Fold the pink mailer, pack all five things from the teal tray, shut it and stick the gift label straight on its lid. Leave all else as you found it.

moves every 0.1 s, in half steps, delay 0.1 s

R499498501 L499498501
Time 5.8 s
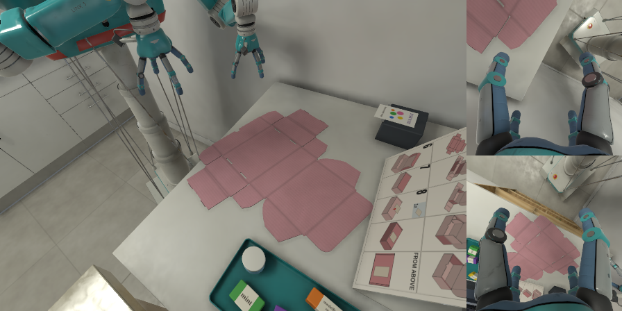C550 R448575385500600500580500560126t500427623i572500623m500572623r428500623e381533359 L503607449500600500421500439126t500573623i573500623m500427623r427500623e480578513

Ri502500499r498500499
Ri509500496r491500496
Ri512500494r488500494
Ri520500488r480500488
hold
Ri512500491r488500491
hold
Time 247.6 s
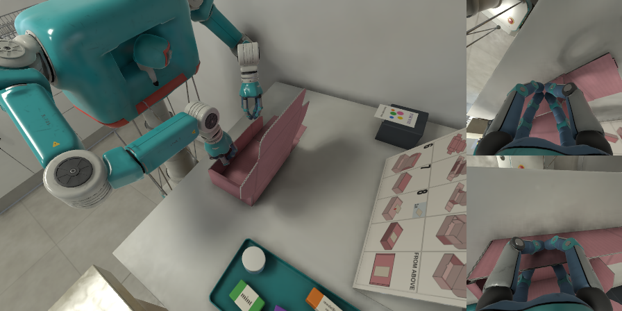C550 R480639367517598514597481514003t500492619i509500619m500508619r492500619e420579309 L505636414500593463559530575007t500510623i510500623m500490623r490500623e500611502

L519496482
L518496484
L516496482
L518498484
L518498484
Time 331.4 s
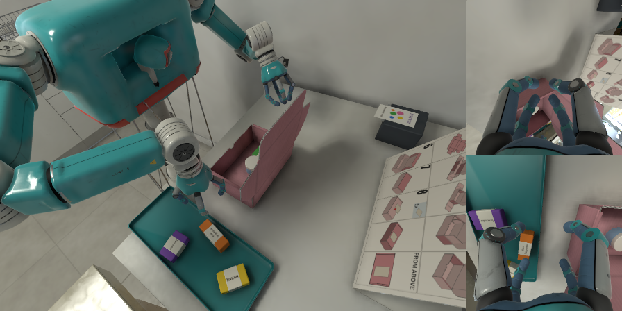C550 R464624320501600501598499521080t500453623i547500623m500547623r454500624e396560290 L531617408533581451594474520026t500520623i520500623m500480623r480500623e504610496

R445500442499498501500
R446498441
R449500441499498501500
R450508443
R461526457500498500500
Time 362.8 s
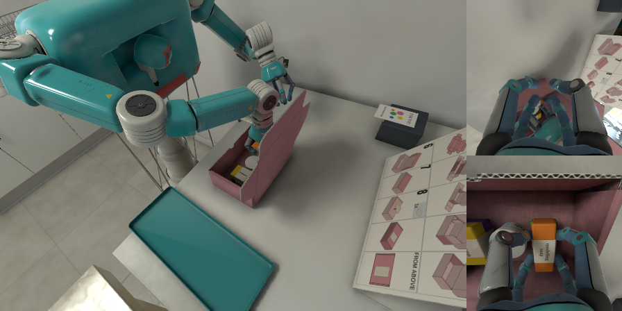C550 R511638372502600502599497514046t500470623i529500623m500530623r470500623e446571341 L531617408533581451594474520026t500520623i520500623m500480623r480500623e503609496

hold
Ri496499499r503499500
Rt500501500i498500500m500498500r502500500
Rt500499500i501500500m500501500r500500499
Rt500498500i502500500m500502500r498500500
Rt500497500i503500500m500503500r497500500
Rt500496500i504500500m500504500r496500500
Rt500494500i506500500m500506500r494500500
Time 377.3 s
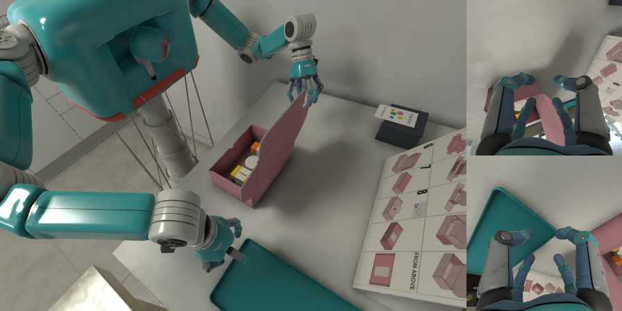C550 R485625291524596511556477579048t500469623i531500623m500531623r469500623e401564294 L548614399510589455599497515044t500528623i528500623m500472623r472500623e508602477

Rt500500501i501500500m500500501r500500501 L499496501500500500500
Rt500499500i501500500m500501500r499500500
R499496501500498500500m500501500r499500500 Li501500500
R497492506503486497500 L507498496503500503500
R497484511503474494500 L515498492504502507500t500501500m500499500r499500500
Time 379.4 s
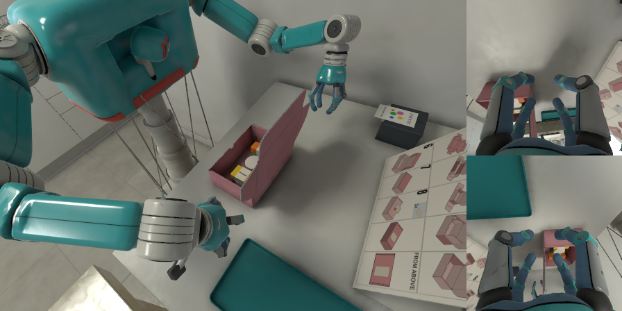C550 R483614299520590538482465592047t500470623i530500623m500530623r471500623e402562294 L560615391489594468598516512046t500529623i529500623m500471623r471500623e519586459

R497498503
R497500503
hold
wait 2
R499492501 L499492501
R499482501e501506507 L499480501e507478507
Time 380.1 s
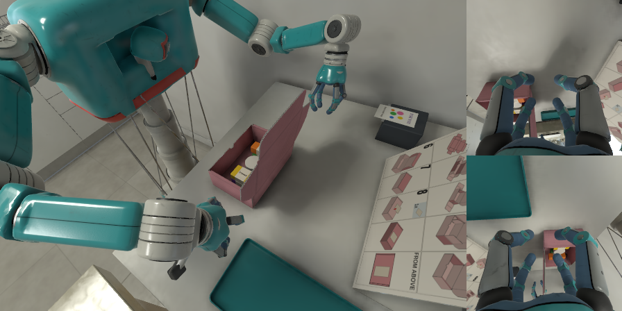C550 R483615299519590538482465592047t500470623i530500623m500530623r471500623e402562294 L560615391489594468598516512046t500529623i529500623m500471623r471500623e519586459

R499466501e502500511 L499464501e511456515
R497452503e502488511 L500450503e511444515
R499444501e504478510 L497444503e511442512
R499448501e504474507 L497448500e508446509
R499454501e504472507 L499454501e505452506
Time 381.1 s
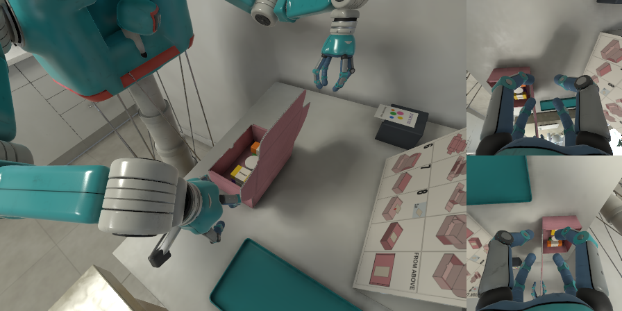C550 R483594299520590539482465592047t500470623i530500623m500530623r471500623e403552298 L561593391489594468598515512046t500529623i529500623m500471623r471500623e523561464

hold
hold
hold
hold
R509496513 L486494494500500506500
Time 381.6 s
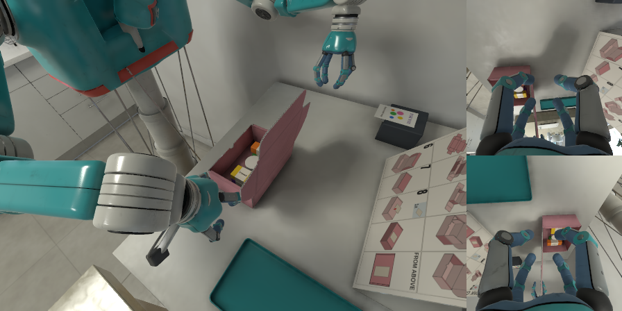C550 R483592299519590538482465592047t500470623i530500623m500530623r471500623e403551299 L561592391489594468598516512046t500529623i529500623m500471623r471500623e523558465

R520496525 L474496483502500511500
R527496530501500501500 L468496477502502514500
R528496531 L466494477502502514500
R527494532 L467494479502500514500
R526496531 L468498480502500514500
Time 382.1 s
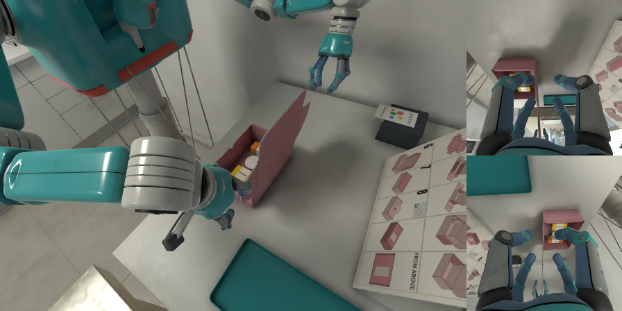C550 R489592305519590539482464592047t500470623i530500623m500530623r471500623e410551302 L553592386478593470596526512046t500529623i529500623m500471623r471500623e522558459

R521500526 L471502480501502513500
R519506526501500501500 L473506482501502510500
R516512523 L477514483501500507500
R514518525 L479518486500500506500
R512526522 L484526488
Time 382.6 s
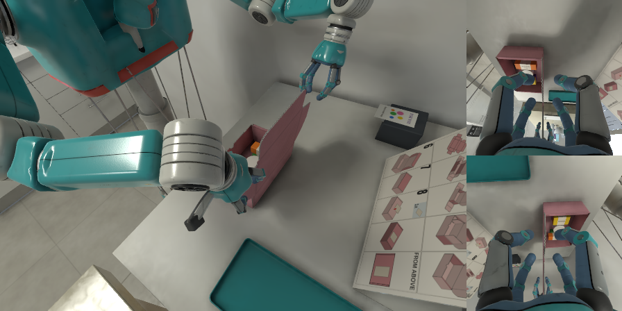C550 R494594312518590540482463591047t500470623i530500623m500530623r471500623e414551305 L547594381470591471593535511046t500529623i529500623m500471623r471500623e521558455

R510532520 L484530488
R508532517 L485530489
R505526514 L489524491
R501514507 L492512494500500500500
R498502504 L496502498
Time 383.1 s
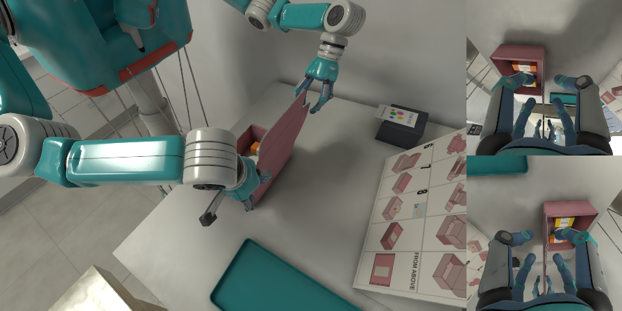C550 R497602316518590540482463591047t500470623i530500623m500530623r471500623e417555309 L543602378468590471593536511046t500529623i529500623m500471623r471500623e518561453

hold
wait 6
Rt500504500i496500500m500496500r505500500 Lt500495500i495500500m500505500r505500500
hold
R499496501t500504500i496500500m500496500r505500500 Li495500500m500505500r505500500
Rt500504500i496500500m500496500r505500500 Lt500495500i495500500m500505500r505500500
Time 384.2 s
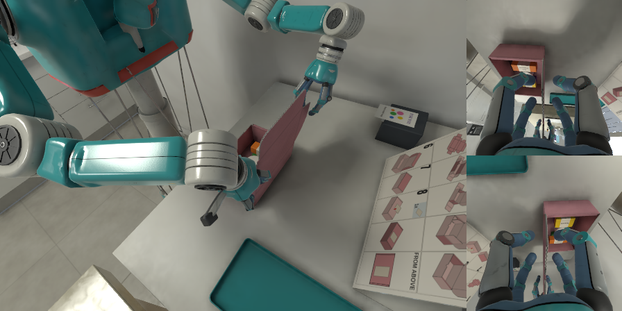C550 R497603317518590540482463591041t500473623i527500623m500527623r474500623e417555309 L543603378468590471593536511038t500525623i526500623m500474623r474500623e518561452

Rt500504500i496500500m500496500r505500500 Lt500496500i495500500m500505500r505500500
Rt500504500i496500500m500496500r505500500 Lt500496500i495500500m500505500r505500500
Rt500504500i496500500m500496500r505500500 Lt500495500i495500500m500505500r505500500
Rt500504500i496500500m500496500r505500500 Li495500500m500506500r505500500
Rt500504500i496500500m500496500r505500500 Lt500495500i495500500m500506500r505500500
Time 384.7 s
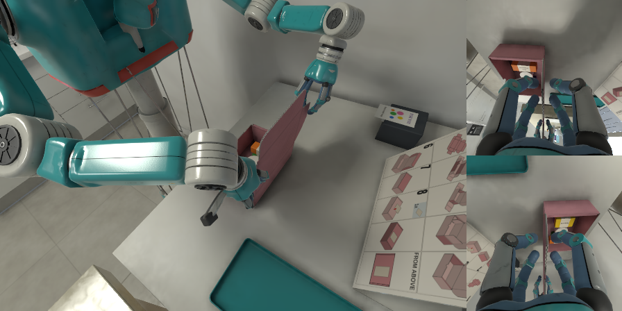C550 R497603317518590540482463591031t500478623i523500623m500522623r480500623e417555309 L543603378468590471593536511027t500520623i520500623m500480623r480500623e518561452

Rt500504500i496500500m500495500r505500500 Lt500495500i495500500m500506500r505500500
Rt500504500i496500500m500495500r505500500 Lt500495500i495500500m500506500r505500500
Rt500504500i496500500m500495500r505500500 Lt500495500i494500500m500506500r505500500
Rt500504500i496500500m500495500r506500500 Lt500495500i494500500m500506500r506500500
Rt500504500i495500500m500495500r506500500 Lt500495500i494500500m500507499r506500500
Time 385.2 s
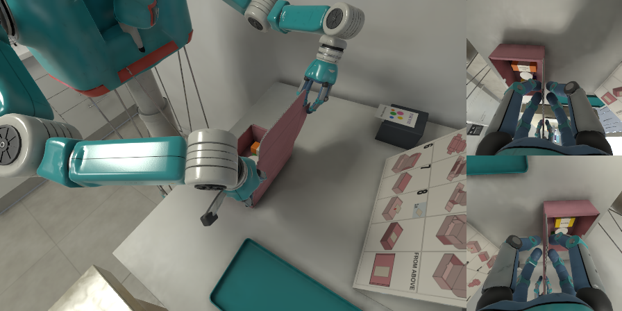C550 R497603317518590540482463591018t500485623i517500623m500515623r487500623e417555309 L543603378468590471593536511011t500512623i512500624m500488624r487500624e518561452

Rt500504500i495500500m500495500r506500500 Lt500495500i494500499m500507499r506500499
Rt500504500i495500500m500495500r506500499 Lt500499500i498500499m500503499r503500499
Rt500504500i495500500m500494500 Lt500490493i484500490m500517489r516500490
Rt500504500i500500499m500500499r501500499 Lt500480485i471500477m500530476r528500478
Rt500504500i500500499 Lt500474479i465500467m500536465r535500467
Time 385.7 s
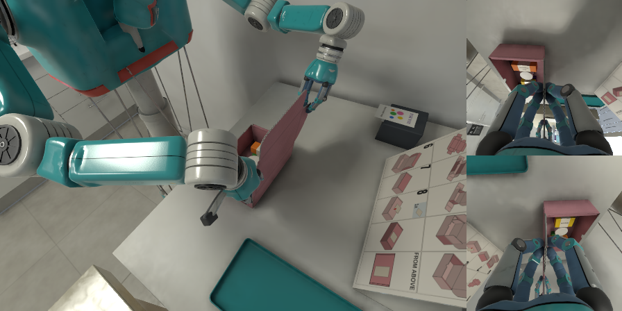C550 R497603317518590540482463591007t500490623i512500624m500511624r492500624e417555309 L543603378468590471593536511003t500509623i508500623m500492624r492500623e518562452

Rt500505500 Lt500476481i466500469m500535467r534500469
Rt500501499i498500499m500497498r504500498 Lt500477482i467500470m500534468
Rt500510493i483500491m500482490r518500489
Rt500519485i471500479m500469478r530500476
Rt500525480i465500471m500465470r536500467
Ri468500473m500467472
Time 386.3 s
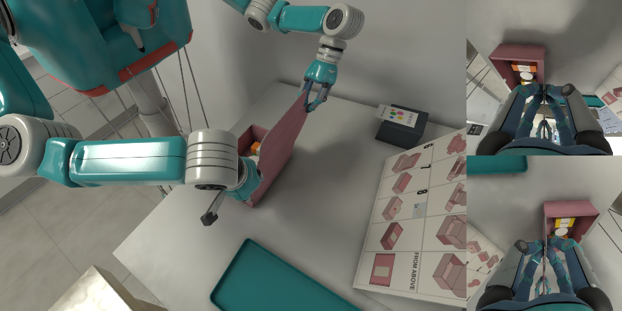C550 R498603317518590540482463591001t500494622i509500622m500508622r493500623e417555309 L543603378468590471592536511001t500507622i507500622m500493623r492500622e518562452

R494494503499508501500 L496494504501494499500
R490492507499522501500 L490494507501482499500
R488494508497530500500t500523482 L485494511501472499500
R487494509497530500500 L485496511503470497500
R490494509496530501500 L485496508503472497500
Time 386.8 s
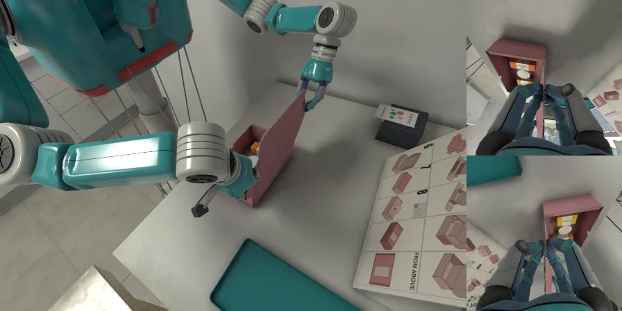C550 R496603318524591535497465593001t500494622i509500621m500508622r494500623e412558308 L541602379473591468590535525001t500507622i507500622m500493623r492500622e517565456

R491494508496530501500 L487496506501472499500
R490494509497530500500 L487496506500470497500
R490494512497528500500 L484496506502470496500
R491494511497528500500 L484496506502470496500
R491496511497530500500 L484498504500470497500
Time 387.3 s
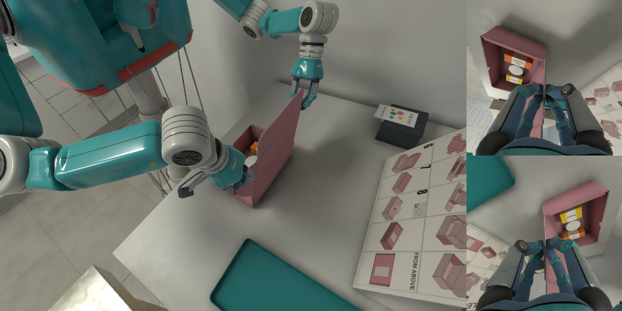C550 R494602321532592524526467591001t500494622i508500621m500508622r494500623e405562307 L538602380487592463580532551001t500507622i507500622m500493623r493500622e513572463

R492496512497530500500 L484498504501472499500
R491494514497530500500 L484498504501472499500
R491494514497530500500i470500474m499467472r535499466 L483496502500470497500
R494494514497530500500 L483496502500470497500
R495494515497530500500 L483498502502470496500
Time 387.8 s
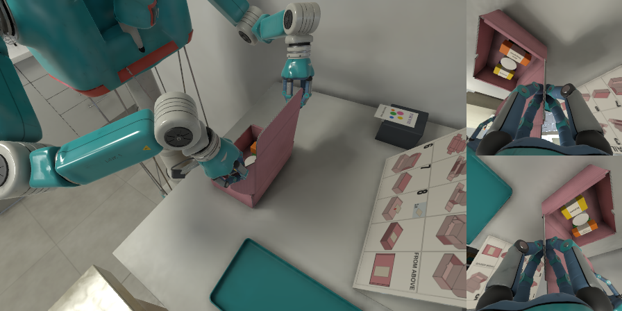C550 R492602323537592513547469583001t500494622i508500621m500508622r494500623e402565307 L535602381498592461565531569001t500507622i507500622m500493623r493500622e509576464

R495494515497530500500 L484498501500472497500
R494496514499530499500 L483498499500472497500
R495496515497530497500m499468472r535499466 L483498499500470497500
R495492515496530498500m499468472r535499466 L483498499500470497500
R495492515496530498500m499468472r535499466 L483498499499472496500
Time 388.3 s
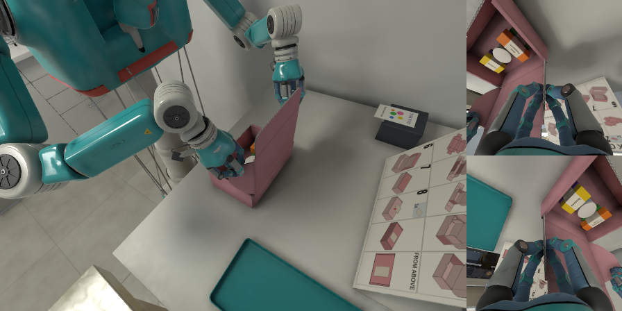C550 R491602327540592499570471565001t500494622i508500621m500508622r494500623e402570311 L531602381512592463542529586001t500507622i507500622m500493623r493500622e504581464

R495494515496528496500t499523481i470499475m499468472r535499466 L482498498497472494500
R496496517496528496500t499523481i470499475m499468472r535499466 L482498498497470494500e471518489
R496494517496530496500t499523481i470499475m498468472r535499466 L482498498499470496500
R498496515496530496500i470499475m498468473r535499466 L483500499499472496500
R497498514496528496500t499523482i470499475m498468473r535499466 L485500498497474494500
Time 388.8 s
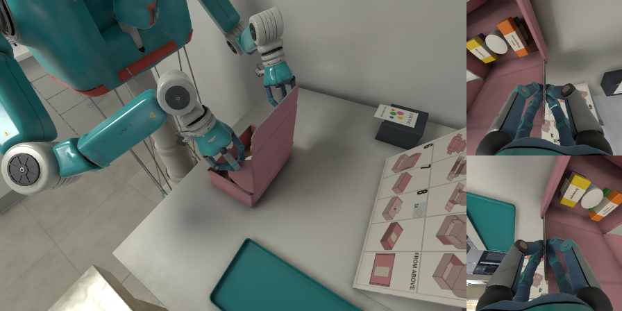C550 R491602330541590486583470547001t500494622i508500621m500508622r494500623e403573314 L527603380524591466520530593001t500507622i507500622m500493623r493500622e498585462

R497498514497524494500t499523482i470499475m498468473r535499466 L485500498496476496500
R497498514497522494500t499523482i470499475m498468473r535499466 L485500498496478496500
R498496515496522496500t499523482i470499475m498468473r535499466 L486500499497478494500
R498496515496522496500t499523482i470499475m498468473r536499466 L487500498496478496500
R499498514497522494500t499523482i470499475m498468473r536499466 L487500498496478496500
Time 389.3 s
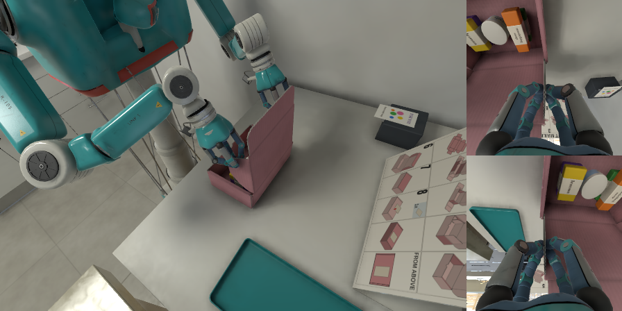C550 R491603333540588475590467528001t500494622i508500621m500508622r494500623e405576320 L524603379535588469501533594001t500507622i507500622m500493623r493500622e493588460

R498498513497522494500t499523482i470499475m498468473r536499466 L486500497496478496500
R498498513497522494500t499523481i470499475m498468472r536499465 L489500497496478496500
R497500514496518493500t499523481i470499475m498468472r536499465 L489502499495482494500
R494502514495514491500t499523481i470499475m498468472r536499465 L486504502495486491500
R491502514493510490500t499523482i470499475m498468473r536499465 L486506505492490488500
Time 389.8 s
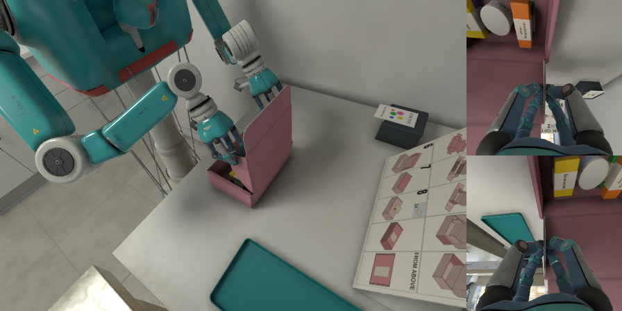C550 R490604336540584464591461511001t500494622i508500622m500508622r494500623e406580326 L521604379546584472484539591001t500507622i507500622m500493623r493500622e486591458

R491504514492508488500t499523482i470499475m498468473r536499465 L487506506491492490500
R492502512493506490500t499523482i470499476m498468473r536499465 L488504505493494493500i468500471m499535467
Rt499523482i471499476m498468473r536499465 L494502503
Rt499523482i471498476m497468473r536499465 L499500501500498497500
Rt499523482i471498476m497468473r536499465
